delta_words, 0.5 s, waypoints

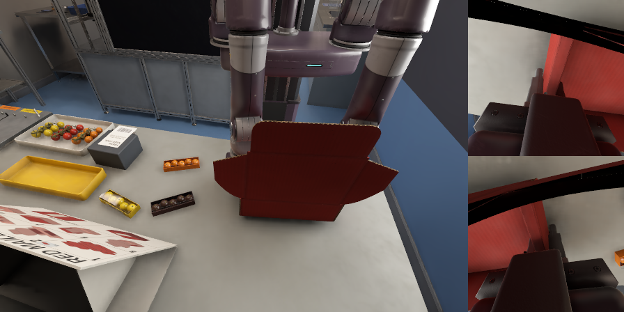R 26 493 395, -1 100 2, -100 -1 8, 13. L 271 491 380, 1 100 2, -100 1 8, 13. Base. Camera 527, 0 68 74, 100 0 0

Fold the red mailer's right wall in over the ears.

R right 2 down 4 away 1 tipnear 1 open 13 L left 2 down 4 away 1 tipaway 0 open 13 B500500500
